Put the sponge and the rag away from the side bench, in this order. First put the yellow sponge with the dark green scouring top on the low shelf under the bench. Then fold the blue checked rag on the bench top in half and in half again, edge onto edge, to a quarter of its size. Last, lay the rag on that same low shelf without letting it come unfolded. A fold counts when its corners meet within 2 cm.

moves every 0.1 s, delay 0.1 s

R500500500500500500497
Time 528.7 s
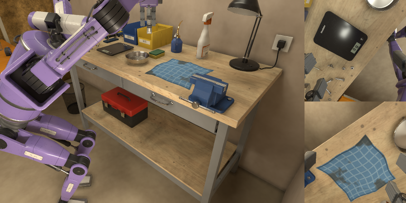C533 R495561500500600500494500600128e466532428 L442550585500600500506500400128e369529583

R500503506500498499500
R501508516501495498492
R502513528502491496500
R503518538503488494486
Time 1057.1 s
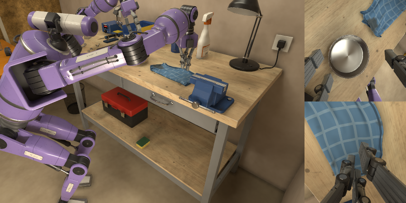C533 R540604497502600505599497516004e482564436 L477578565539585465523454414107e386570610

R496496504502517501503 L499499503500501500500
R495497505501518500500 L501500500
R495496506501518500500
R495496505501517500500
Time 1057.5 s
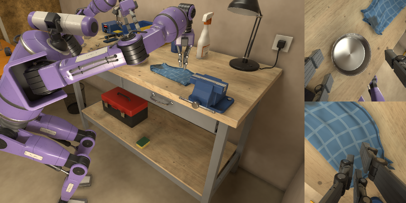C533 R538602499503600506599497489007e482563435 L476577566539585464521454414107e384571610

R495496505501517501503
R495496505502518501500
R494496506502518500500
R494496505501518500500
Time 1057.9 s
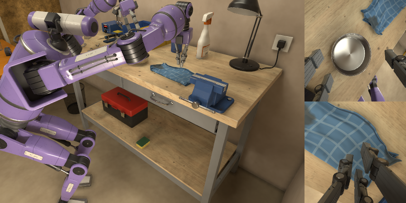C533 R536600501504600507592499462010e481561435 L476577566539585464521454414107e384571610

R495496505501517500500
R495497506501517500500
R495498506501518501503
R494499508501518501500
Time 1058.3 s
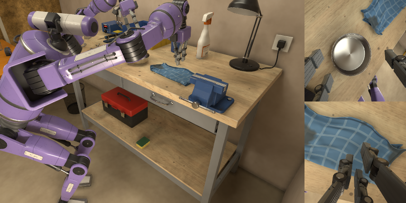C533 R534599504507600507579499438010e481560434 L476577566539585464521454414107e384571610

R493500509501517501500
R492502510500517501500
R491503510500518501500
R491503511500518501500
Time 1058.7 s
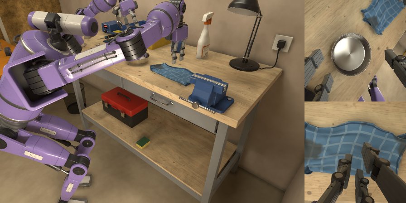C533 R530599508507600506559501419013e480559436 L476577566539585464521454414107e384571610

R492503511500517501500
R492503511500517501500
R491503511500518501500
R491503511500518502500
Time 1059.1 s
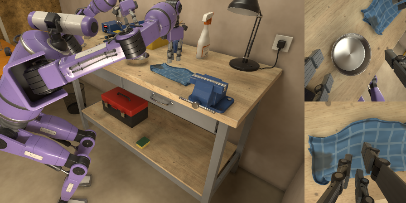C533 R527601513507600504535502406013e480559440 L476577566539585464521454414107e384571610

R491504512500517502500
R492504512500517501500
R492504511500518501500
R491503511500518501500
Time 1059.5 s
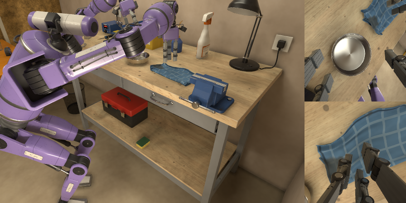C533 R523602518506600502508502400013e479559444 L476577566539585464521454414107e384571610

R492503511500518501500
R492503511500517501500e496496509
R491503511500517501500
R491503511500518501500
